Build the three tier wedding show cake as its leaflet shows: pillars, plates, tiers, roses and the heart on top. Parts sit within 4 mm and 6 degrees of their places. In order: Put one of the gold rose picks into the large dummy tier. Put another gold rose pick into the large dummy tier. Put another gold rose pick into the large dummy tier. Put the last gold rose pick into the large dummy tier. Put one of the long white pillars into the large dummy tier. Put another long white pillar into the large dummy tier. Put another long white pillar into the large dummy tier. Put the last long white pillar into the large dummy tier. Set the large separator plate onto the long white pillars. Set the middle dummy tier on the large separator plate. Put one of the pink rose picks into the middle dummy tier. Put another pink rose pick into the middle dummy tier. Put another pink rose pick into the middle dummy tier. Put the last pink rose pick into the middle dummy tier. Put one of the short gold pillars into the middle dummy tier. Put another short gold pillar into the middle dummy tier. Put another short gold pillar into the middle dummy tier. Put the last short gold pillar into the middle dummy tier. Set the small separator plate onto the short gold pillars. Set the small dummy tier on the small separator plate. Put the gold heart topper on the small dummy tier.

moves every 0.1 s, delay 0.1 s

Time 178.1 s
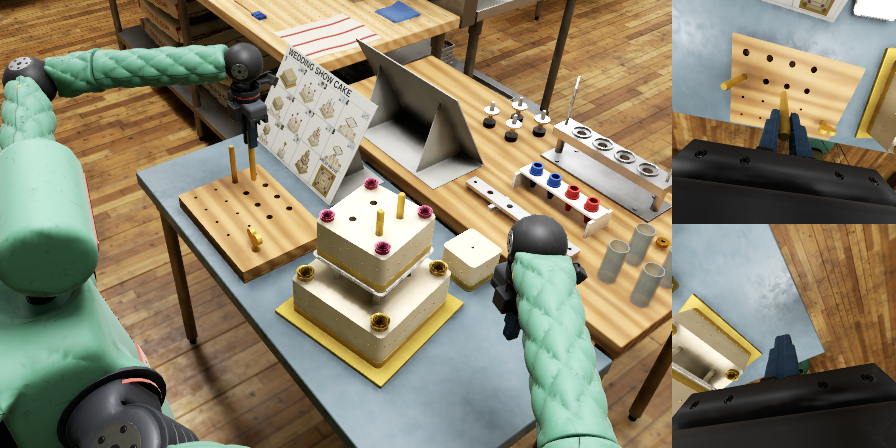C541 R578726433500600500536500407000e558679308 L452732584500600500559500419014e325693588

L530471457e543478507
L529472457
L529471456
L529472457
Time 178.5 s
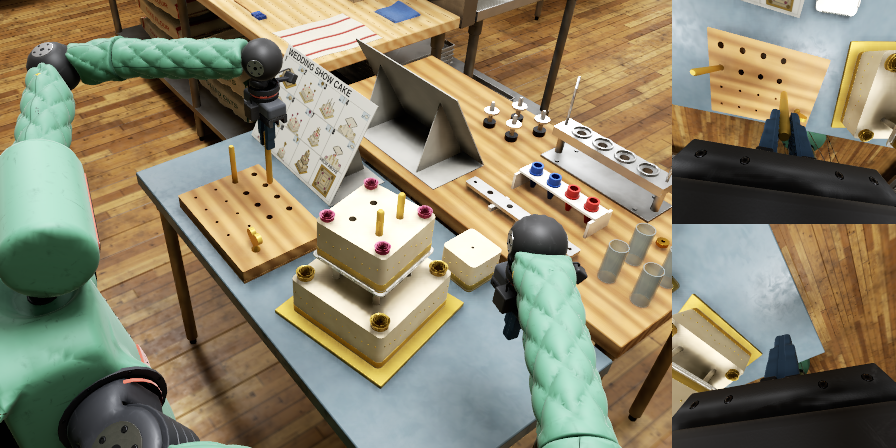C541 R578726433500600500536500407000e558679308 L466719564500600500559500419014e344683591

L529472458e546478501
L529472458e547476499
L529471457e548475497
L529472458e548477495
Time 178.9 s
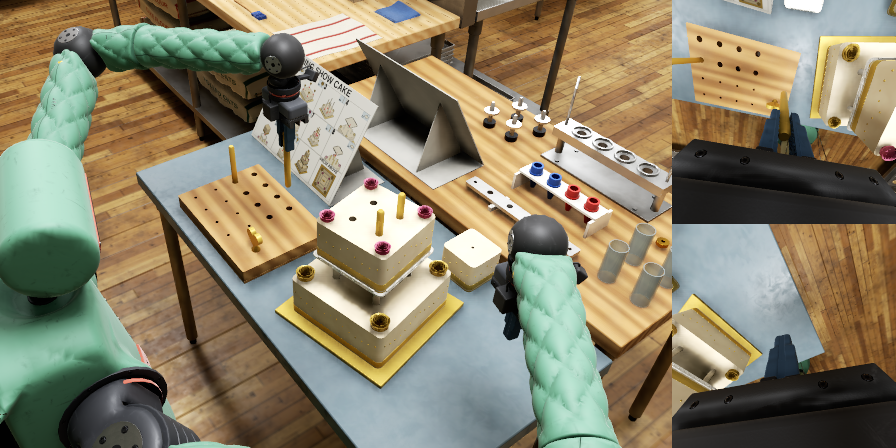C541 R578726433500600500536500407000e558679308 L478708547500600500559500419014e361673590

L529472458e549476492
L529472457
L529471458
L529472458
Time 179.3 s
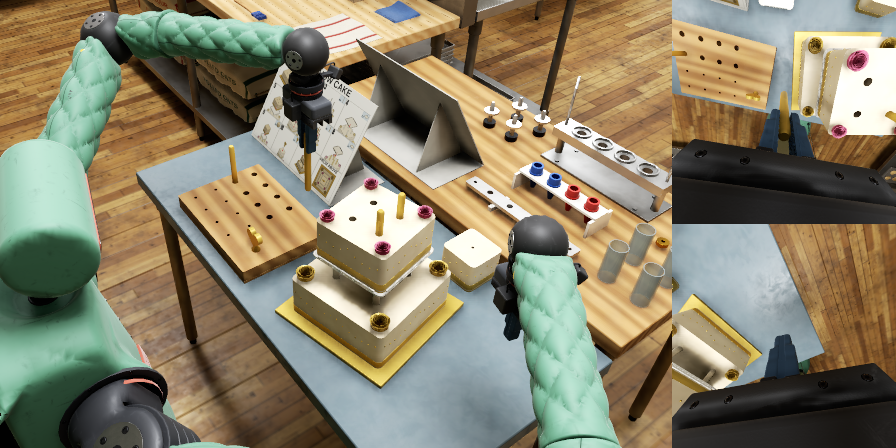C541 R578726433500600500536500407000e558679308 L489698532500600500559500419014e375665588

L528473459e547477484
L528473458e547476481
L528472458e547477479
L528478458e547482478
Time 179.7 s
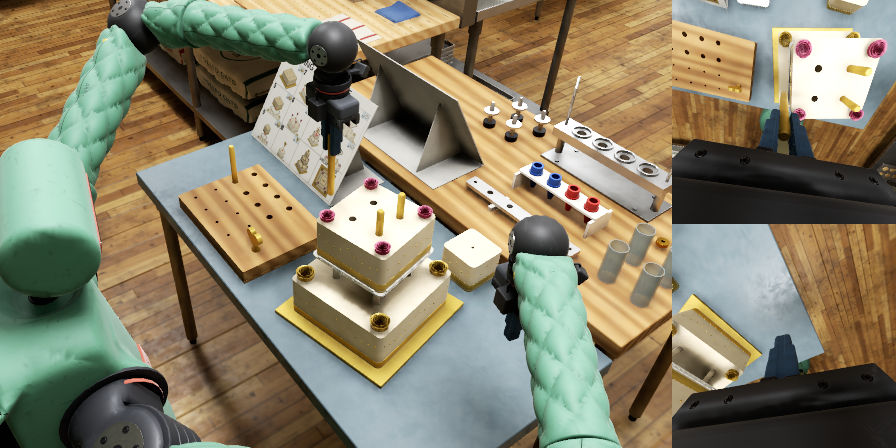C541 R579726433500600500536500407000e558679308 L502687515500600500559500419014e393655581

L525486462e542487480
L516502475
L507513488
L500513498
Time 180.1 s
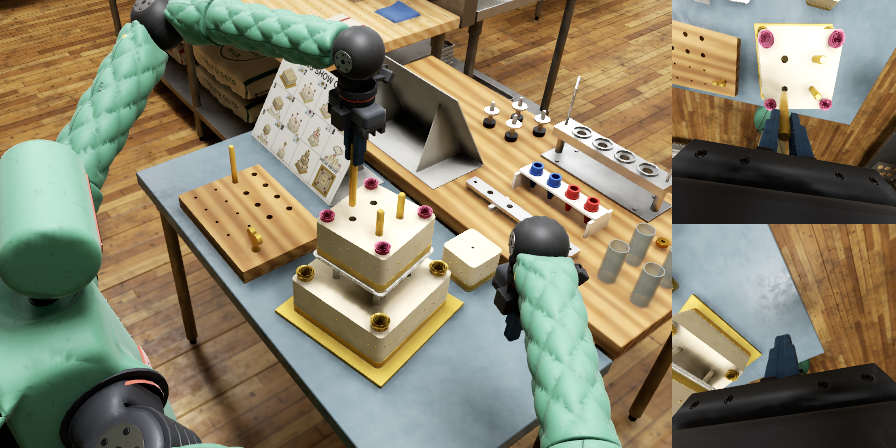C541 R579726433500600500536500407000e558679308 L511685502500600500559500419014e408648574

L498505500
hold
L499499499
hold
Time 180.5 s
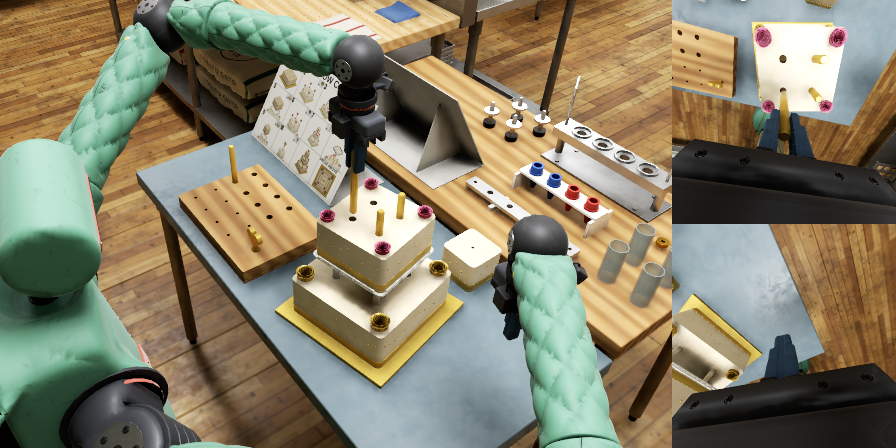C541 R578726433500600500536500407000e558679308 L511687501500600500559500419014e409650574

hold
L497499502
L497499503
L497499502
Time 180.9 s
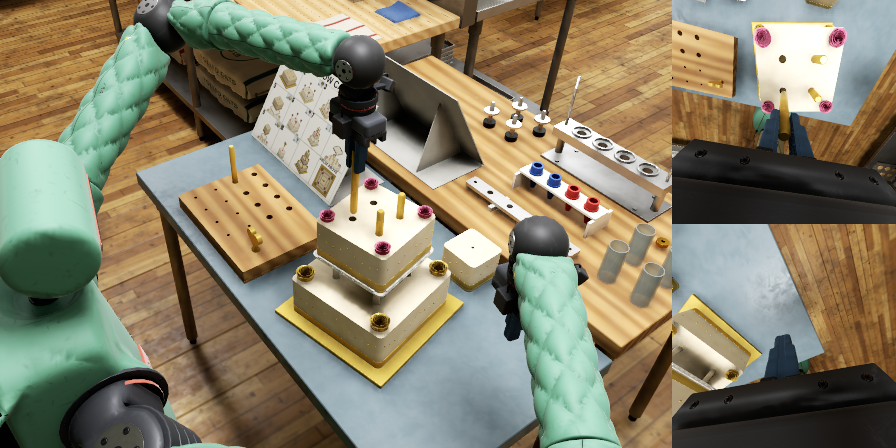C541 R579726433500600500536500407000e558679308 L511688502500600500559500419014e409650574

hold
hold
hold
L498506500
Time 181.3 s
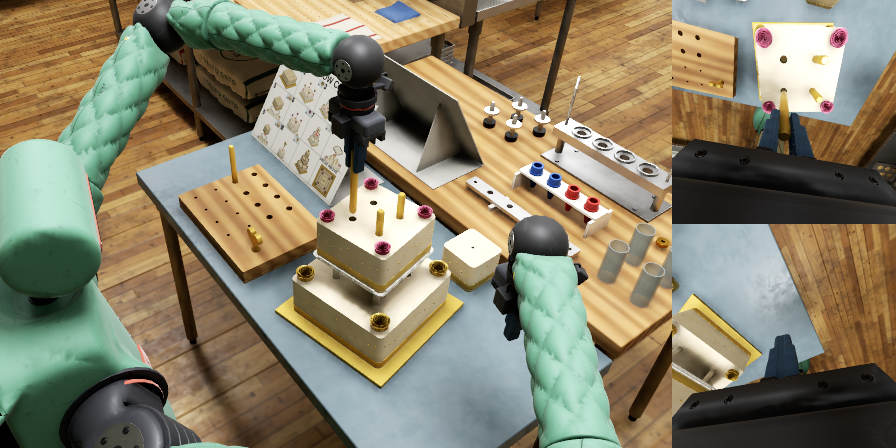C541 R579726433500600500536500407000e558679308 L511688502500600500559500419014e409650574

L498512500501500499500
L498514501
L499511501
L499513500
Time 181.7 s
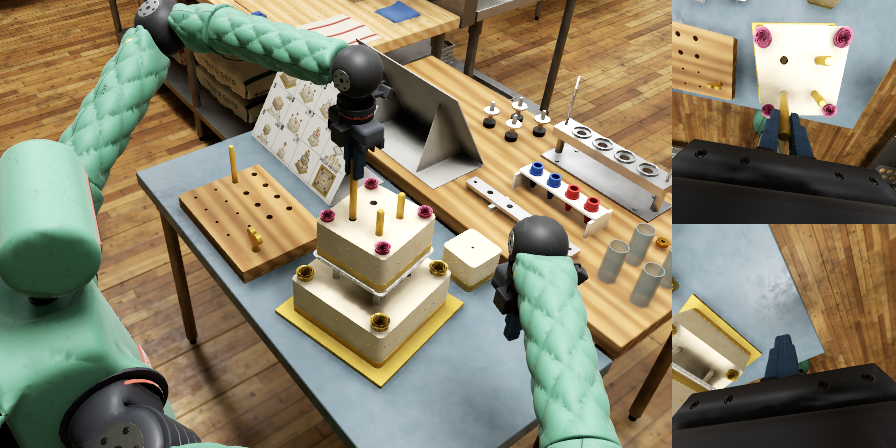C541 R579726433500600500536500407000e558679308 L511692502501600501559500419014e409652575

L498518499e506509502
L498528500e506513503
L498535501e507518505
L499535501e508520505
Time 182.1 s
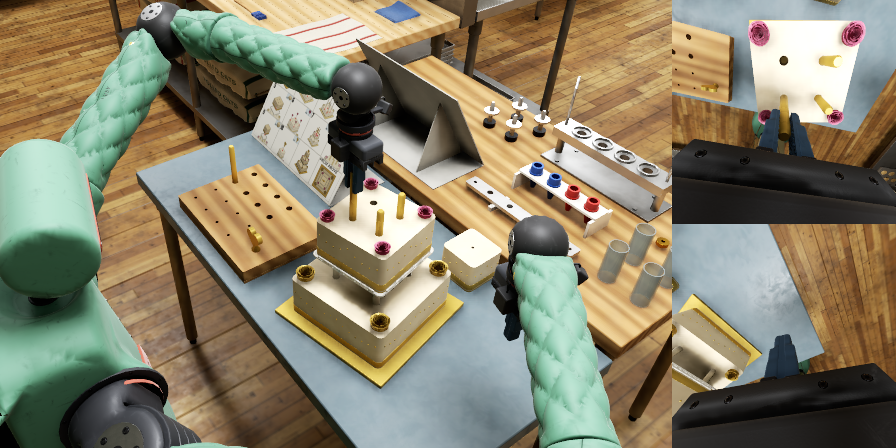C541 R578726433500600500536500407000e558679308 L511702502501600501559500419014e409654576

L499530500e507517504
L498524500
L498514500
L498506500
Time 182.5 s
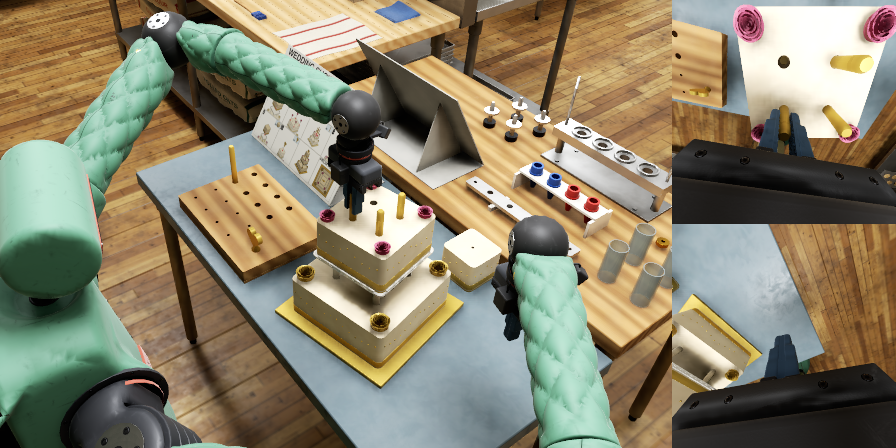C541 R579726433500600500536500407000e558679308 L511714502501600501558500419014e410661578

hold
hold
hold
L499500500500500500522
hold
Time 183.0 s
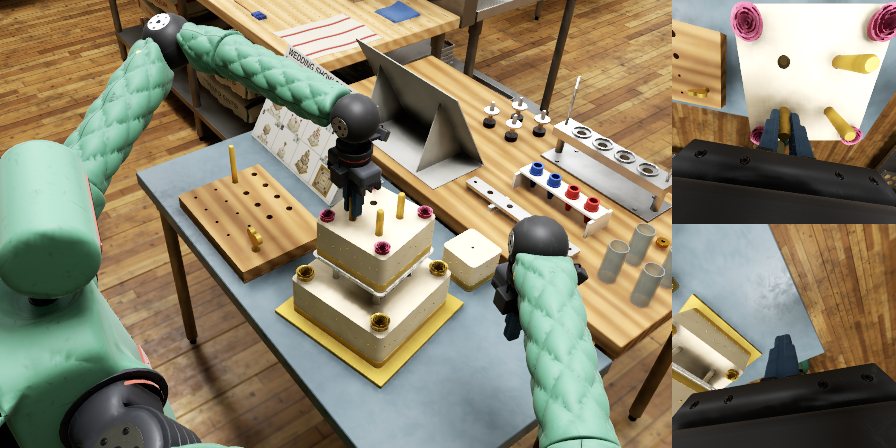C541 R579726433500600500536500407000e558679308 L511715502501600501558500419014e410661579

hold
hold
L498496501
L498485501
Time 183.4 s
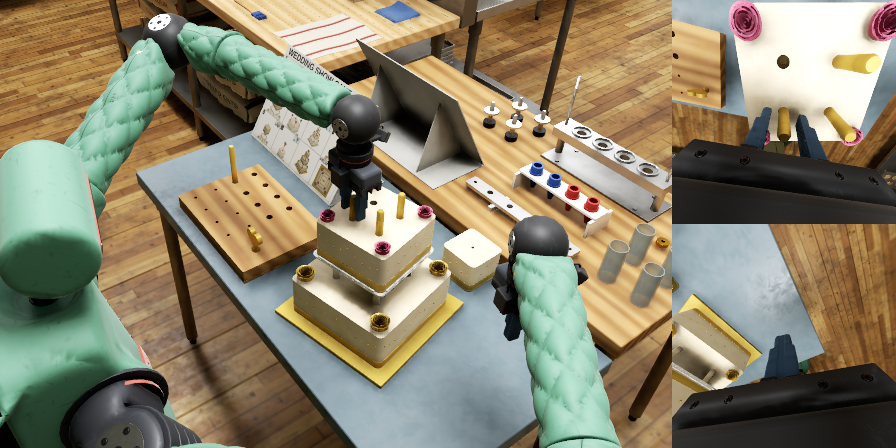C541 R579726433500600500536500407000e558679308 L511715502501600501558500419036e410661579

L498473501
L493461507e494488498
L487460516e485489501
L477477530e471500510
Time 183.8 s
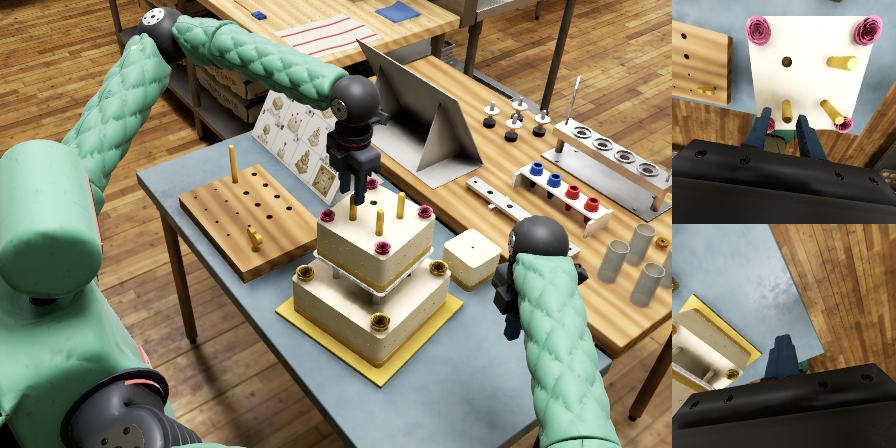C541 R579726433500600500536500407000e558679308 L510704504501600501558500419036e409658578

L469500540e463515517
L465514547e457522520
L465517548e456524518
L466516546500500501500e457523515
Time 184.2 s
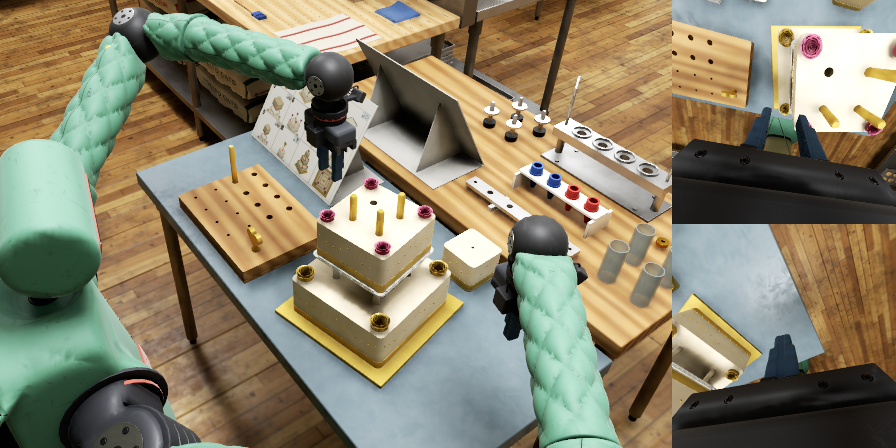C541 R578726433500600500536500407000e558679308 L496705523501600501558500419036e387663586

L466516544e457523513
L466516545e456523511
L466517546e455523509
L465517547
